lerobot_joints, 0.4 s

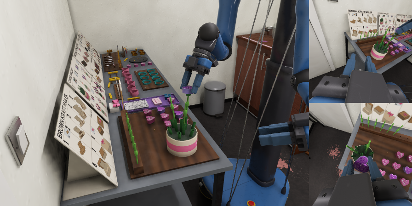R joints -42 16 109 -10 -94 17, 497 111 270, 49 21 -84, 37 -93 -1, 42. L joints 60 12 90 73 -105 -82, 451 450 257, 70 -63 -34, -67 -74 0, 30. Torso joints 832. Base. Camera 899 829 660, -30 -83 -48, -93 37 -6
{"right_j1.pos": -42.3, "right_j2.pos": 15.7, "right_j3.pos": 109.3, "right_j4.pos": -10.2, "right_j5.pos": -94.0, "right_j6.pos": 17.0, "right_grip.pos": 44, "left_j1.pos": 60.2, "left_j2.pos": 12.4, "left_j3.pos": 90.2, "left_j4.pos": 72.7, "left_j5.pos": -105.5, "left_j6.pos": -82.1, "left_grip.pos": 32, "t1.pos": 832.0, "forward.pos": 0.0, "left.pos": 0.0, "turn_left.pos": 0.0}

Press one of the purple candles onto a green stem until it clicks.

{"right_j1.pos": -42.3, "right_j2.pos": 15.5, "right_j3.pos": 108.7, "right_j4.pos": -10.2, "right_j5.pos": -93.2, "right_j6.pos": 17.2, "right_grip.pos": 34, "left_j1.pos": 60.2, "left_j2.pos": 12.4, "left_j3.pos": 90.1, "left_j4.pos": 72.6, "left_j5.pos": -105.5, "left_j6.pos": -82.1, "left_grip.pos": 32, "t1.pos": 832.0, "forward.pos": -0.1, "left.pos": 0.0, "turn_left.pos": 0.0}
